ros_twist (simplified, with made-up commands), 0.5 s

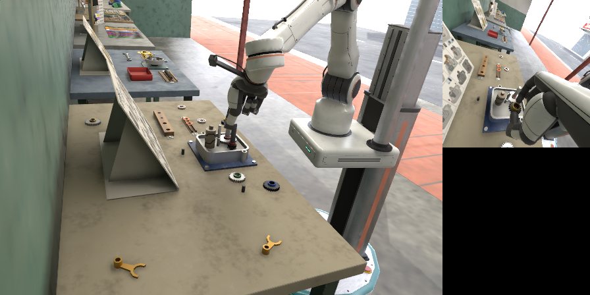R 520 210 148, 18 -9 -98, -26 -97 4, 15, tips 25 41 155, 24 92 157, 9 64 89, -15 62 79, -31 59 72. Base. Camera 725 1117 534, -18 -87 -45, -98 16 9

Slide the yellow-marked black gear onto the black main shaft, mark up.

twist: {linear: {x: -0.071, y: -0.116, z: -0.023}, angular: {x: -0.02, y: 0.00, z: -0.47}}
gripper: {position: 0.001}
thumb: {thumb_x: 0.000, thumb_y: 0.000, thumb_z: 0.000}
index: {index_x: 0.000, index_y: 0.000, index_z: 0.000}
middle: {middle_x: 0.000, middle_y: 0.000, middle_z: 0.000}
ring: {ring_x: 0.000, ring_y: 0.000, ring_z: 0.000}
little: {little_x: 0.000, little_y: 0.000, little_z: 0.000}
cmd_vel: {linear: {x: 0.000, y: 0.000}, angular: {z: 0.000}}
